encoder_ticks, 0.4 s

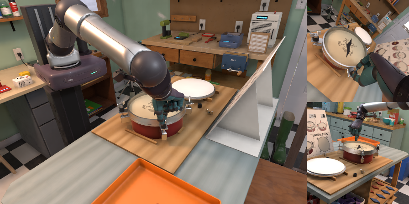R joints 9 67 12 38 23 91 -117, 666 47 111, 0 0 -100, -37 93 0, 2, tips 17 33 124, 19 56 126, 7 44 66, -10 41 58, -21 41 53. Torso joints 754. Base. Camera 1024 -319 469, -64 58 -50, 69 72 -5
2145,2812,2183,2478,2304,3088,719,2,17,33,124,19,56,126,7,44,66,-10,41,58,-21,41,53,754,0,0,2048

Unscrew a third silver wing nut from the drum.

2132,2848,2187,2408,2276,3162,666,0,20,41,122,19,46,122,7,44,63,-10,42,56,-21,42,51,754,0,0,2048
